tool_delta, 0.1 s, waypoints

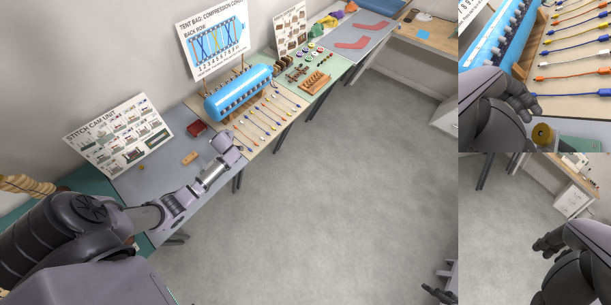R 509 587 -157, 0 100 0, 71 0 71, 96, tips 15 -12 123, 26 105 124, 5 106 125, -16 106 122, -40 102 103. L 2 779 455, 2 100 -1, -14 -1 -99, 42, tips 15 -18 125, 23 -75 126, 5 -75 125, -11 -40 66, -27 -37 59. Base. Head 45 62. Camera 916, 0 88 47, 100 0 0

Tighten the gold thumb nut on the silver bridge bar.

R500500501500500500500 L501500501501499451499t500500500i500500500m500500501r500500500l500500500 B500500500 E501499
